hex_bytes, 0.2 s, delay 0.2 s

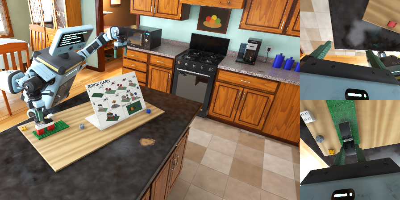R -591 701 1026, 1 100 0, 76 -1 -65, 31. L -223 537 1823, 0 100 0, -62 0 -78, 110. Base. Camera 831, 3 47 88, 100 -7 0

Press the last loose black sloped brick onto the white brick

800800800800800800FFF800800800800800800000800800800
